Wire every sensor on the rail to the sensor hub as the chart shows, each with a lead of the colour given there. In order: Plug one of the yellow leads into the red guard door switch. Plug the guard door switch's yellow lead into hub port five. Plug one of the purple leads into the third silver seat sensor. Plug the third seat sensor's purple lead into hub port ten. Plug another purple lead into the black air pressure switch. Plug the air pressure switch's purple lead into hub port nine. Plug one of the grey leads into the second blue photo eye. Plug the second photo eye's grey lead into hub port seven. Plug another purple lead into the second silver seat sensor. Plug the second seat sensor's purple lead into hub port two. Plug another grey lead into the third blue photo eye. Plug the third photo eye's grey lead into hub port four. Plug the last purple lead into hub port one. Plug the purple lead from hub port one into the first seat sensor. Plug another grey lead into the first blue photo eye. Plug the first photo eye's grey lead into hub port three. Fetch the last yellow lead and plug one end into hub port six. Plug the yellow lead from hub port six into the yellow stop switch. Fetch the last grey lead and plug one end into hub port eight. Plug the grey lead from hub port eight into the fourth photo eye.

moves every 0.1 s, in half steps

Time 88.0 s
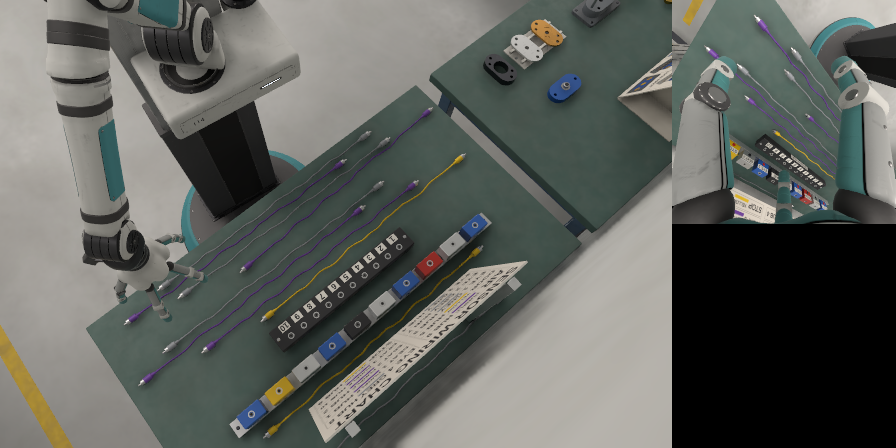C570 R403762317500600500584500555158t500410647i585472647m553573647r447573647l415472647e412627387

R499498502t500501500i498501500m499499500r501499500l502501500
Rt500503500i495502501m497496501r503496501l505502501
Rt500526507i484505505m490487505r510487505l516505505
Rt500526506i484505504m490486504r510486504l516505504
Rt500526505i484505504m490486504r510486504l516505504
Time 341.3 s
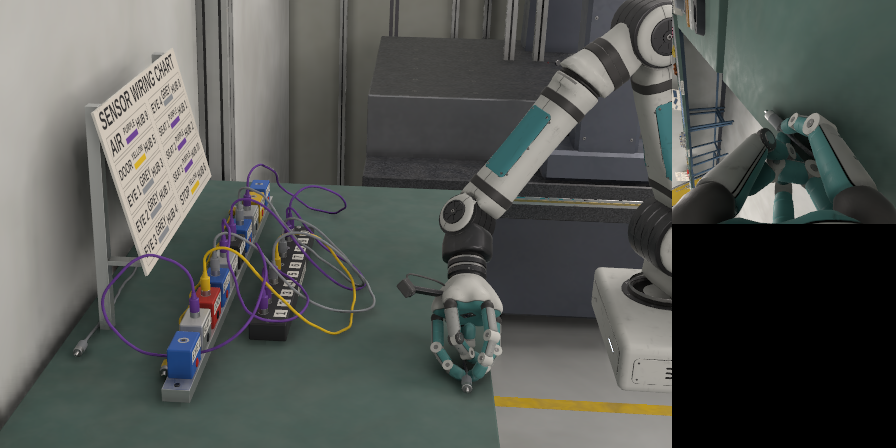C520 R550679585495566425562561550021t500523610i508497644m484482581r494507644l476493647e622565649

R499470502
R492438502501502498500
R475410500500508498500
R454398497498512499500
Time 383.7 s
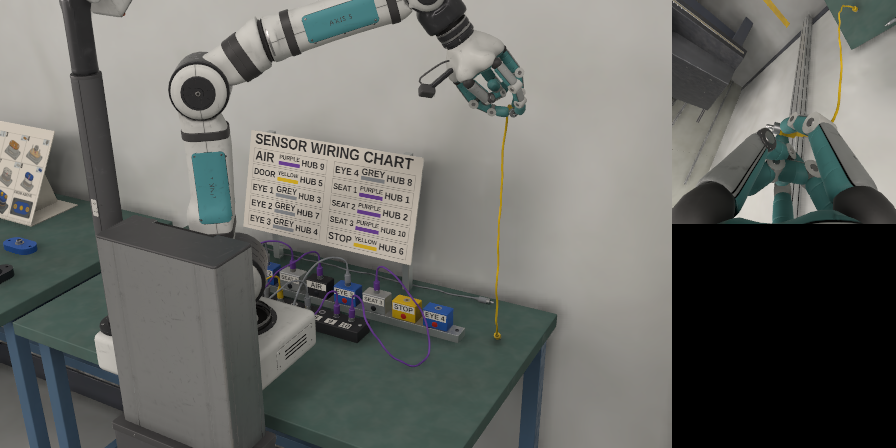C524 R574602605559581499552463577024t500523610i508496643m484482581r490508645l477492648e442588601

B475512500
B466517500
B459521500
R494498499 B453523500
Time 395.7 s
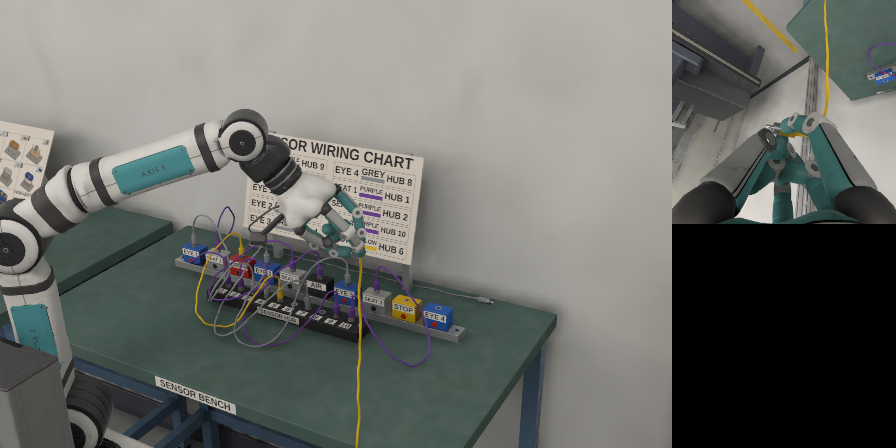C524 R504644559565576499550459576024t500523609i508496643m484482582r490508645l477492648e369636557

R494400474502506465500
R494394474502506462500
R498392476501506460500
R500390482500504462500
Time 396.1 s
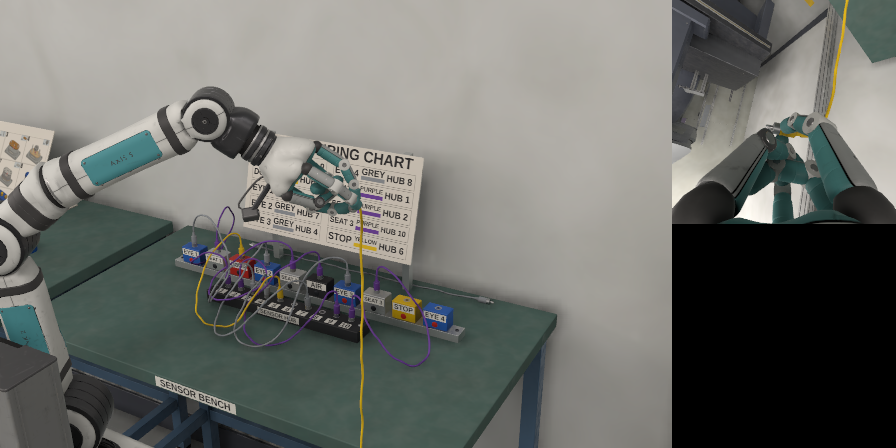C524 R503621553583555497539445574024t500523610i508496643m484482582r490508645l477492648e363637558

R503390487498504463500
R505390493499502464500
R507390499499500464500
R508390501499500464500
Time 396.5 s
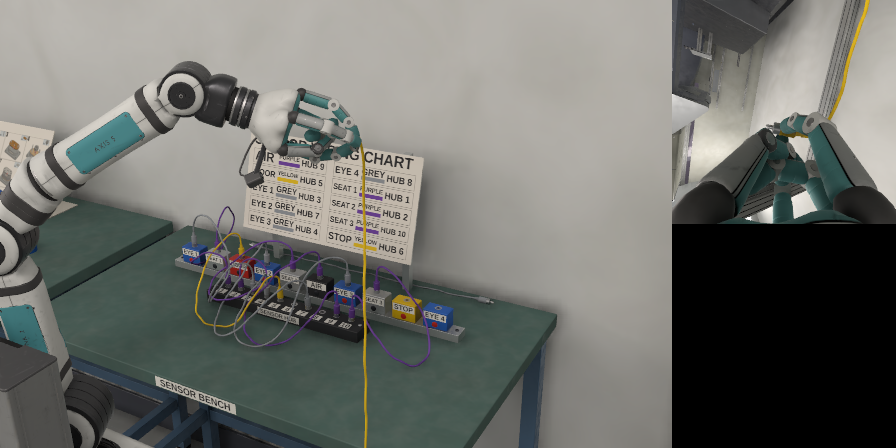C524 R504595552595531495524437574024t500523609i508495643m484482582r490508645l477492648e363636558

R511394504501498466500
R518410519500496472500
R528432534499492477500
R534460545499490483500
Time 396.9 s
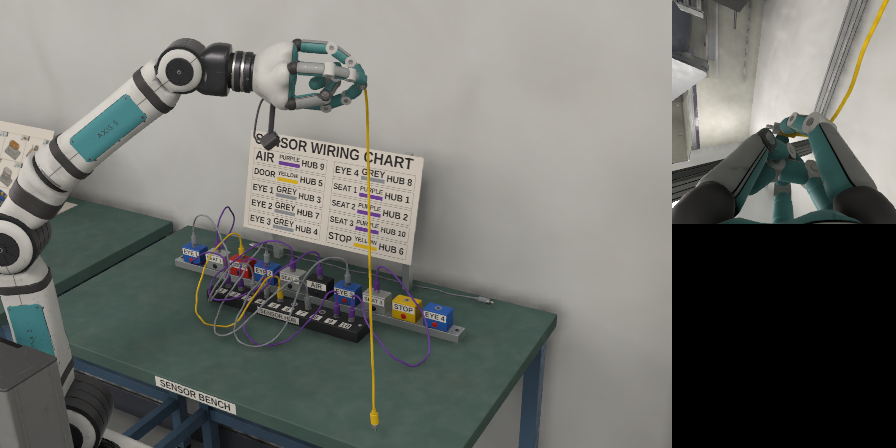C524 R507577554599513497510434574024t500523610i508495643m484482582r491508645l477492648e370636558

R534484547500490490500
R531496547499488493500
R531500547501488494500
R531504547502490496500
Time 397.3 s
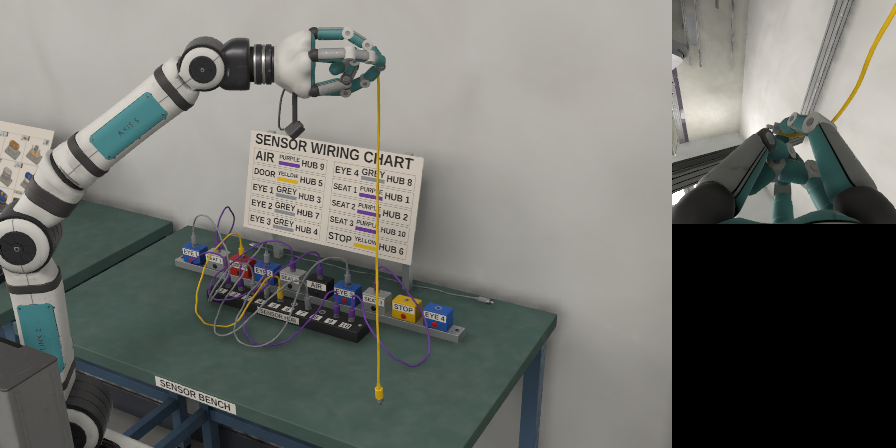C524 R515573566600505506499434575024t500523609i508495643m484482582r491508645l477492648e375635557

R531504547502490496500
R530504546501490494500
R530506546499490496500
R531504547500490497500
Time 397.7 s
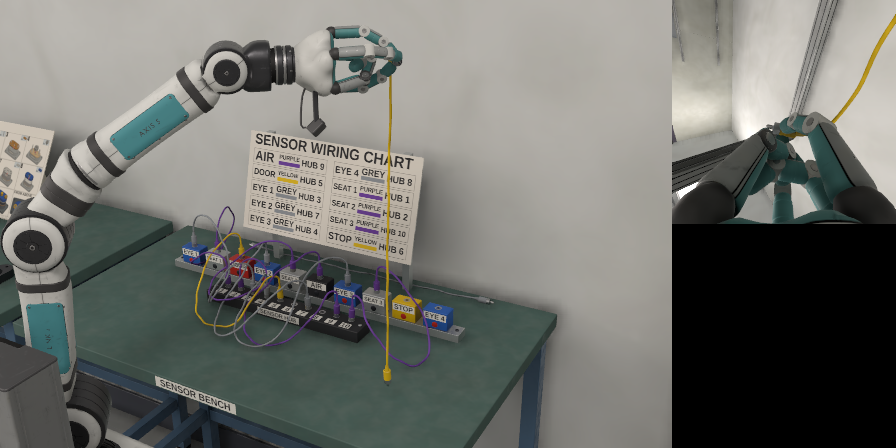C524 R521574577599502513491434574024t500523610i508495643m484482582r491508645l477492648e380635558

R530506546500492497500
R526506541502492496500
R521504535502494496500
R515502524500496497500
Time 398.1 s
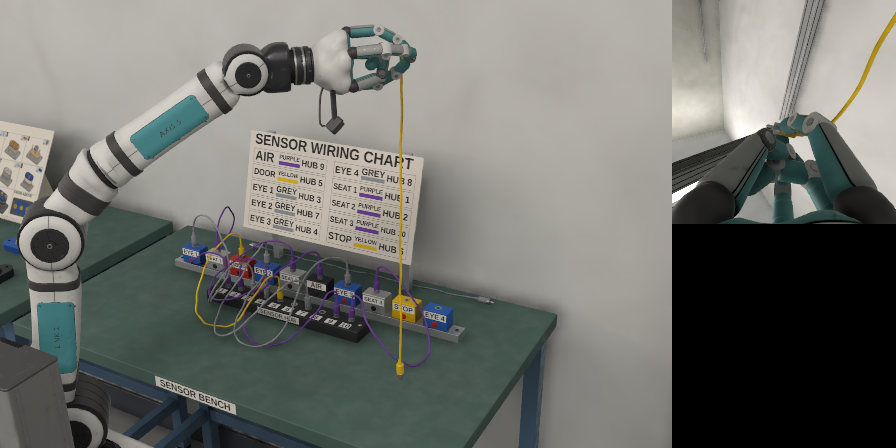C524 R527575586598500519486433573024t500523610i508495643m484482581r491508645l477492648e385635559

R511502517500496500500
hold
hold
R499498498
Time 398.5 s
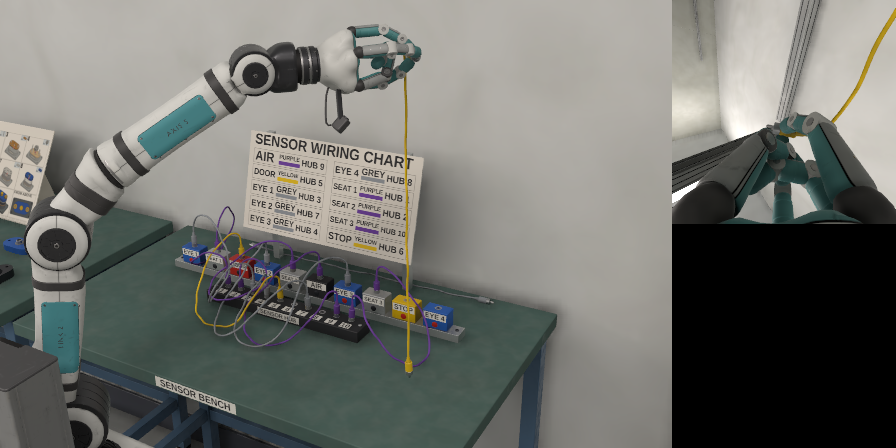C524 R529575589598500520485433573024t500523609i508495643m484482582r491508645l477492648e387635559

hold
hold
hold
hold
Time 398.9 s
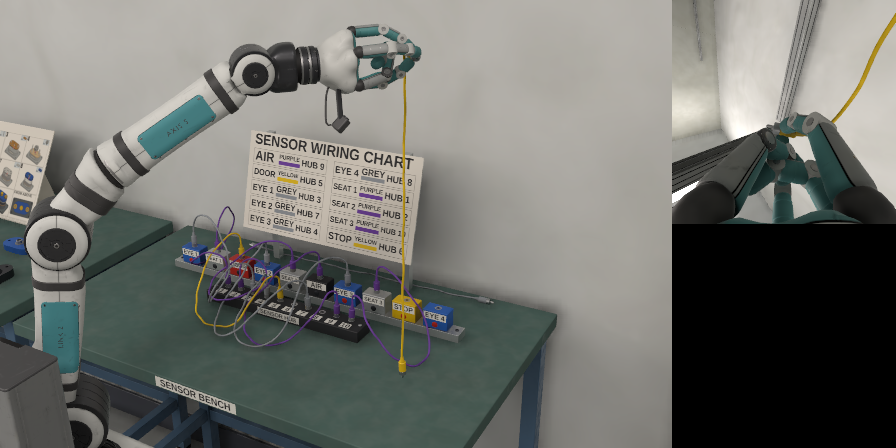C524 R529575589598500520485433573024t500523610i508495643m484482581r491508645l477492648e387635559

hold
hold
hold
hold
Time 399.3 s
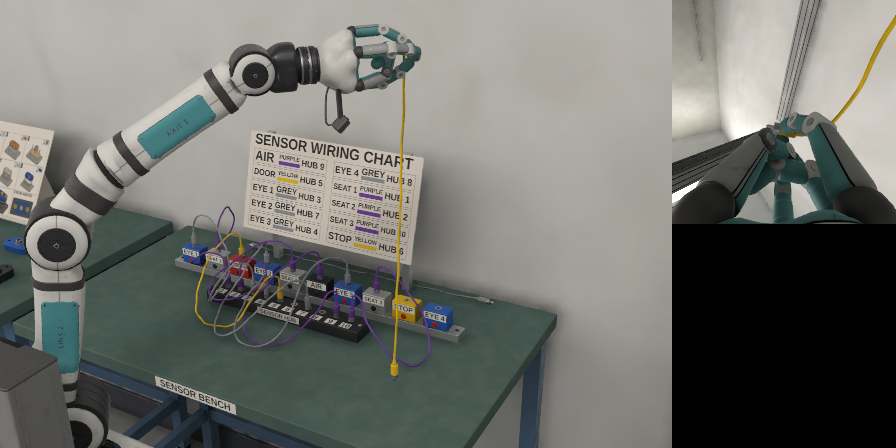C524 R529575589598500520485433573024t500523609i508495643m484482582r491508645l477492648e387635559

hold
hold
hold
hold
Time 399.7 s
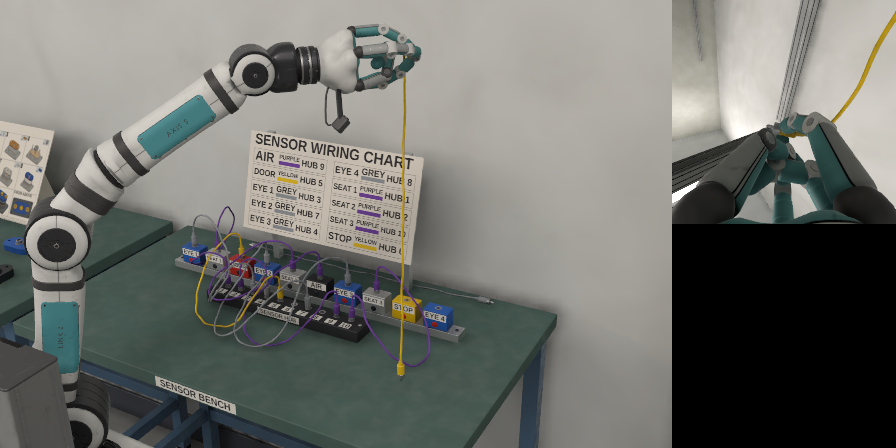C524 R529575589598500520485433573024t500523610i508495643m484482582r491508645l477492648e387635559

hold
hold
hold
hold
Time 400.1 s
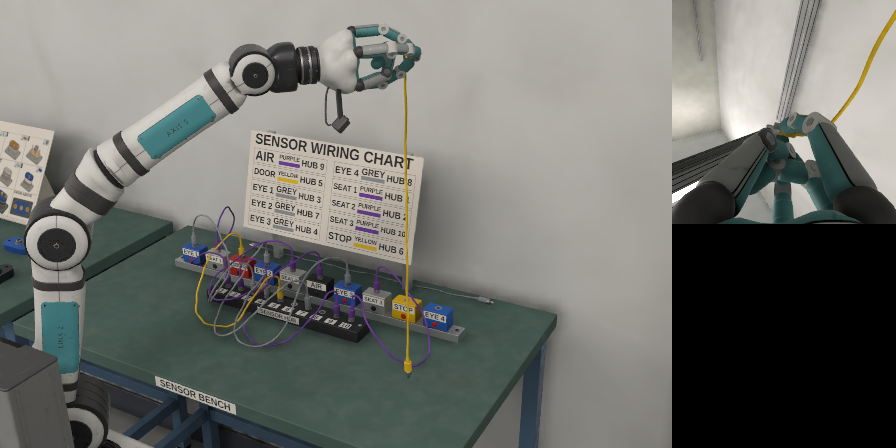C524 R529575589598500520485433573024t500523609i508495643m484482582r491508645l477492648e387635559

hold
hold
hold
hold
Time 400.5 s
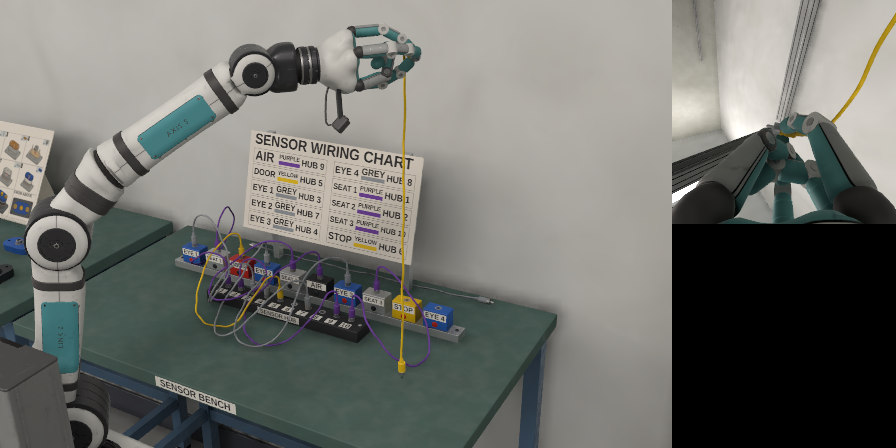C524 R529575589598500520485433573024t500523610i508495643m484482582r491508645l477492648e387635559

hold
hold
hold
hold
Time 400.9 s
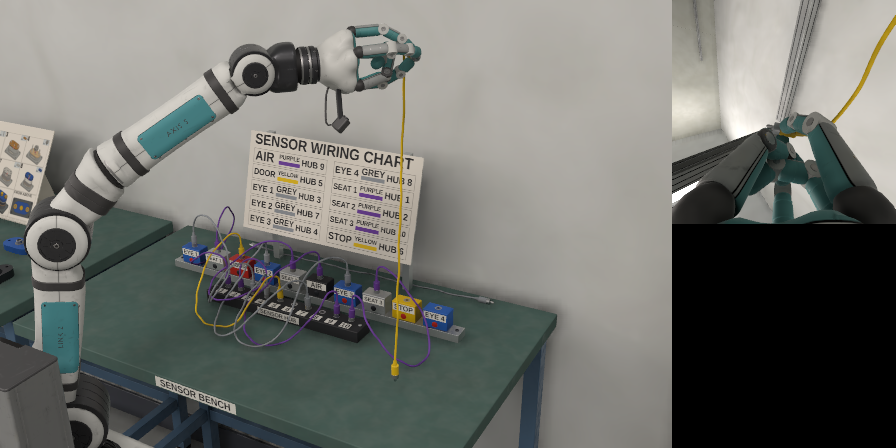C524 R529575589598500520485433573024t500523609i508495643m484482582r491508645l477492648e387635559

hold
hold
hold
hold
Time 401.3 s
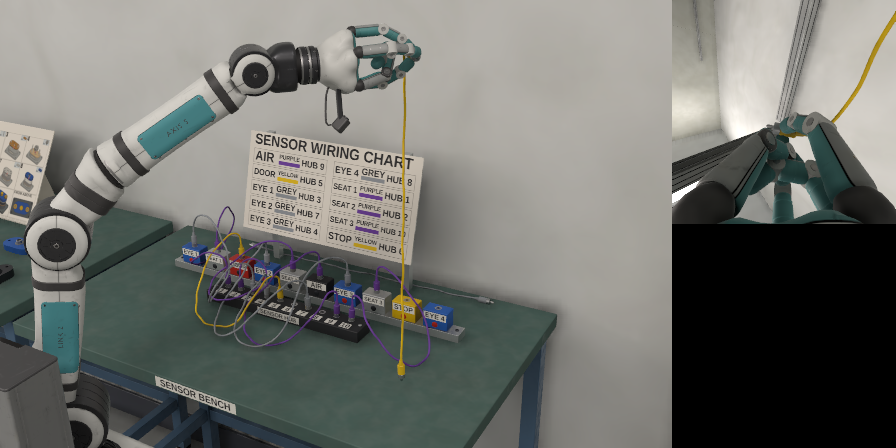C524 R529575589598500520485433573024t500523610i508495643m484482582r491508645l477492648e387635559

R493526504503500510500
R484554508508498522500
R473568512510498531500
R466574515511498535500
